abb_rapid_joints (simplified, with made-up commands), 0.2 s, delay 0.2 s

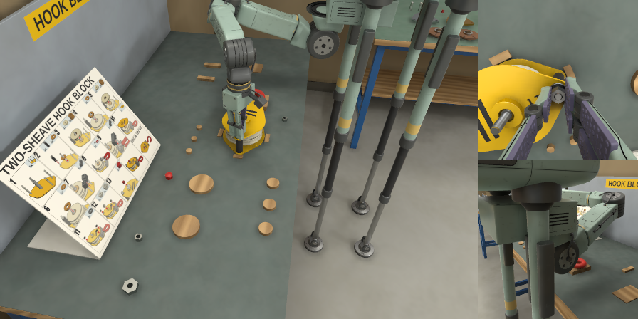R joints -8 109 -84 104 -70 90 -42, 448 426 928, 0 0 -100, 43 90 0, 17. Torso joints 617. Base. Camera 300 1260 1603, 13 -72 -68, -99 -17 0
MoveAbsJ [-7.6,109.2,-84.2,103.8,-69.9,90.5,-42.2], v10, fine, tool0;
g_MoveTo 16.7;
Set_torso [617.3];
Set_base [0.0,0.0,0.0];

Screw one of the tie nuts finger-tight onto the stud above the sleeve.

MoveAbsJ [-7.5,109.5,-84.4,104.0,-69.8,90.0,6.1], v10, fine, tool0;
g_MoveTo 10.8;
